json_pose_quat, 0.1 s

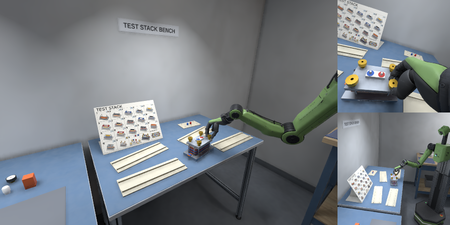R 584 -285 111, 21 21 -95, 70 -71 0, 15, tips 8 32 123, 26 60 125, 7 64 126, -10 43 56. Base. Camera 539 613 559, 32 -89 -32, -94 -34 1
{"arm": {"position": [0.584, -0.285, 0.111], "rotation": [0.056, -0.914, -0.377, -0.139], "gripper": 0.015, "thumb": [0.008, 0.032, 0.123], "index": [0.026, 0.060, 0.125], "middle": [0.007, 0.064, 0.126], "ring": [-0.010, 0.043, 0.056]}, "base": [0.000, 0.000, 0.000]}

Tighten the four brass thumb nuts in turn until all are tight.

{"arm": {"position": [0.583, -0.288, 0.111], "rotation": [0.057, -0.915, -0.374, -0.141], "gripper": 0.000, "thumb": [0.018, 0.052, 0.116], "index": [0.023, 0.051, 0.121], "middle": [0.005, 0.051, 0.120], "ring": [-0.010, 0.042, 0.056]}, "base": [0.000, 0.000, 0.001]}
